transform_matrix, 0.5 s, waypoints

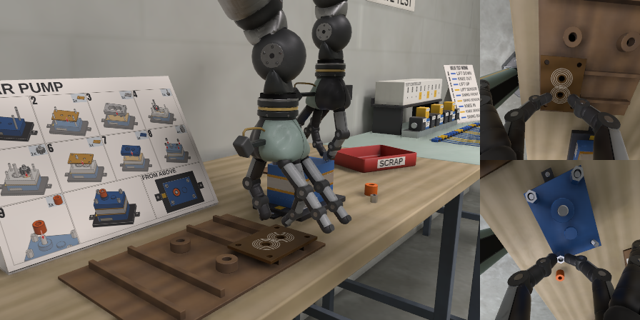R 415 -44 115, 0 0 -100, 95 -32 0, 8, tips 0 -13 146, 23 104 128, 0 13 145, -23 103 128. L 343 230 66, 0 0 -100, 100 -1 0, 23, tips 0 21 145, 23 -103 129, 0 -20 146, -23 -103 129. Base. Camera -32 737 287, 65 -73 -21, -75 -66 -1
right matrix: 0.315 0.949 0.001 0.415 0.949 -0.315 0.000 -0.044 0.000 0.001 -1.000 0.115; gripper: 0.008; thumb: 0.000 -0.013 0.146; index: 0.023 0.104 0.128; middle: 0.000 0.013 0.145; ring: -0.023 0.103 0.128
left matrix: 0.009 1.000 0.003 0.343 1.000 -0.010 0.004 0.230 0.004 0.003 -1.000 0.066; gripper: 0.023; thumb: 0.000 0.021 0.145; index: 0.023 -0.103 0.129; middle: 0.000 -0.020 0.146; ring: -0.023 -0.103 0.129
base: 0.000 0.000 0.000

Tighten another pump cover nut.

right matrix: 0.832 0.555 -0.006 0.414 0.555 -0.832 0.007 -0.042 -0.001 -0.009 -1.000 0.114; gripper: 0.000; thumb: 0.000 -0.006 0.143; middle: 0.000 0.004 0.141; ring: -0.023 0.103 0.129
left matrix: 0.010 1.000 0.003 0.343 1.000 -0.010 0.005 0.229 0.005 0.003 -1.000 0.066; ring: -0.023 -0.104 0.128
